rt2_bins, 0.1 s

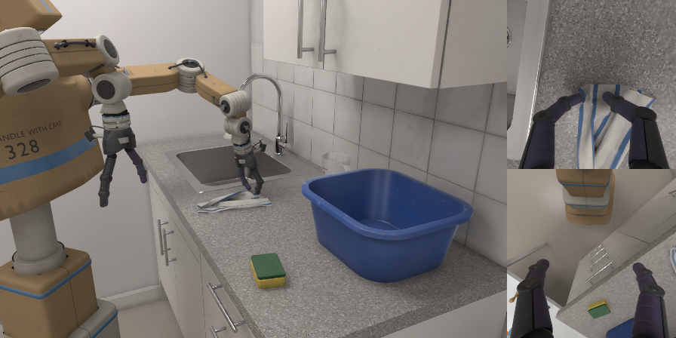R 282 38 198, 0 0 -100, 0 100 0, 126, tips 0 -74 146, 0 74 147. L 414 523 26, 12 21 -97, 87 -49 0, 29, tips 0 25 145, 0 -21 145. Camera 892 -703 567, -34 88 -34, 93 36 -1

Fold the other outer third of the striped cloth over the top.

0 128 128 128 128 128 128 0 128 128 128 128 128 128 128 128 126 128 128 128 179 128 128 128 128 128 128
